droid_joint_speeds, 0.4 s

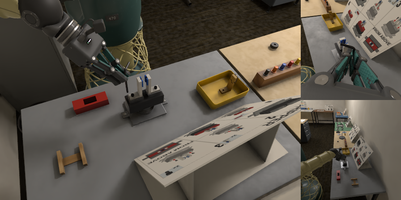R joints 139 47 53 121 -65 -34 8, 680 -56 179, 38 58 -72, 82 -57 -2, 5. Torso joints 464. Camera 1069 -88 601, -55 17 -81, 30 96 0

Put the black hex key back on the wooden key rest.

[0.03, 0.04, -0.03, -0.05, 0.13, -0.12, 0.19, 1.00, 0.001]
